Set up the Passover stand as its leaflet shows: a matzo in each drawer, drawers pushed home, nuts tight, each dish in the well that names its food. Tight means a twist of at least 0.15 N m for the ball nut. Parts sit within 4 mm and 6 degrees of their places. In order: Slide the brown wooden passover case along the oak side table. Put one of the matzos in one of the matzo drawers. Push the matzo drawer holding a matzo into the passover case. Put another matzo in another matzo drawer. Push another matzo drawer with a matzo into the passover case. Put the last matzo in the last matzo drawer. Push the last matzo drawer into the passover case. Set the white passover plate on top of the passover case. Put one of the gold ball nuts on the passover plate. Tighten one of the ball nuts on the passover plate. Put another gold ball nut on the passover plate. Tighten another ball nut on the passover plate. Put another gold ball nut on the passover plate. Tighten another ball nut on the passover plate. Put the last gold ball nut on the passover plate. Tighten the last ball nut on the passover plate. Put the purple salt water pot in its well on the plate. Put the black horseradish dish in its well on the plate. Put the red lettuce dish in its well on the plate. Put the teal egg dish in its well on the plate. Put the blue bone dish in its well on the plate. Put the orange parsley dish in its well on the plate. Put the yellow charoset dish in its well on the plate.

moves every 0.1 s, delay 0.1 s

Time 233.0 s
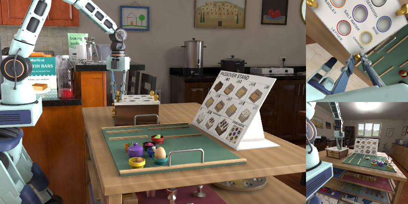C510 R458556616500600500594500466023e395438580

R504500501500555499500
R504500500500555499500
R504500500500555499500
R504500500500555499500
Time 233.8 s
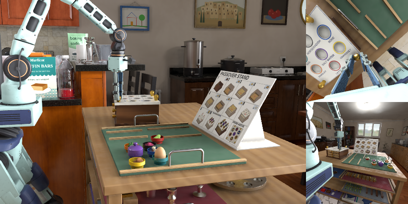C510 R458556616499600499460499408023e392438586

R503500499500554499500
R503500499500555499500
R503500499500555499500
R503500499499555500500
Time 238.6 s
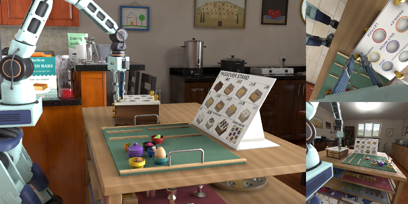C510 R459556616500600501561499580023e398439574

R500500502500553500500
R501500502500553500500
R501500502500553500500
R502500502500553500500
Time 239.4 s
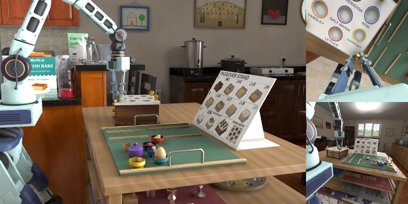C510 R458556616500600499570499428023e394438582

R504500502500553499500
R504500501500553499500
R504500501500554499500
R504500500500554499500
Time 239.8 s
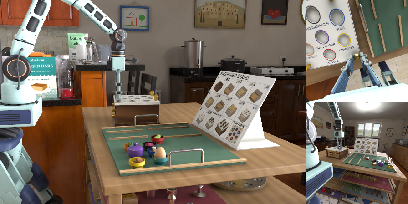C510 R458556616499600499507499400023e393438584

R504500500500554499500
R504500500500554499500
R504500499499553499500
R504500499499554499500
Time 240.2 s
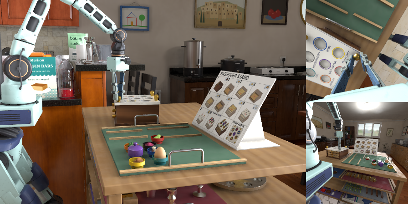C510 R458556617498600500433499426023e392438587

R504499498499553499500
R503499498499553499500
R503499498499554499500
R502500498499554499500
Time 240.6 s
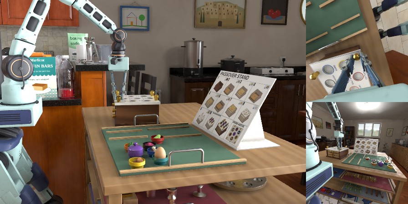C510 R459556617498600501400498498023e391438589

R502500498499549500500
R501500498499531500500
R501500498500508500514
R501499498500480500510
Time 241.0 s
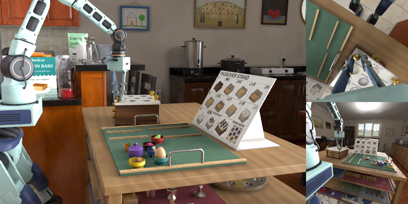C510 R459556617499600501414498551025e390438592

R500499499500458499500
R499500501500448499500
R500501500500447500500
R501500500500447500500
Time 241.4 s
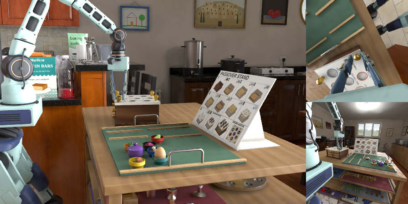C510 R459556616499600500401499484033e391438589

R500500500500447500500
R500500500500447500500
R500500500500447500500
R500500500500447500500
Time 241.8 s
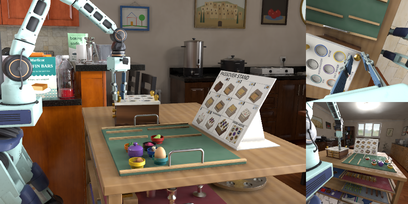C510 R459556616499600499443499418033e392438587

R500500500500447500500
R500500500500448500500
R500500500500447500500
R500500500500447500500
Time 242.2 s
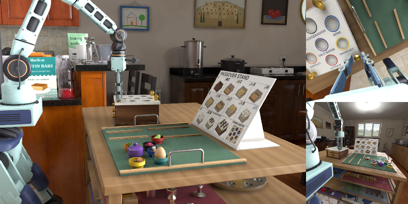C510 R459556616500600499510499401033e393438584

R500500500500448500500
R500500500500448500500
R500500500500447500500
R500500500500447500500
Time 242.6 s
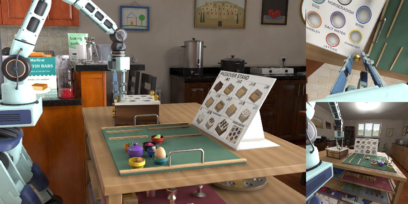C510 R459556616501600499578499438033e394438582

R500500500500447500500
R500500500500447500500
R500500499500447500500
R499500500500448500500
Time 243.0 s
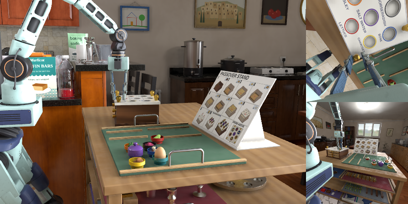C510 R459556616501600500599499513033e396438579

R499500500500448500500
R500500500500448500500
R501501500500448500500
R500500500500447500500
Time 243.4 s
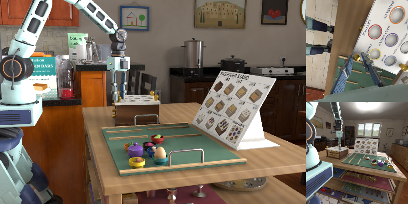C510 R459556616501600501552499585033e398439575

R500500500500450500500
R500500500500469500500
hold
hold
